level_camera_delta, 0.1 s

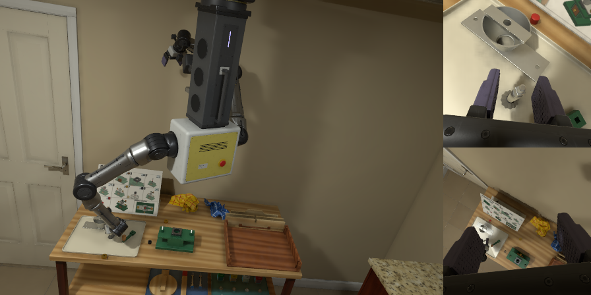R -234 318 1738, -36 81 46, 75 -4 66, 94. L -454 1230 1377, -46 57 68, 82 0 57, 43. Base. Camera 1315, 7 42 91, 99 -16 0

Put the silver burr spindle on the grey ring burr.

R500500500 L499516500499500500500 B500500500
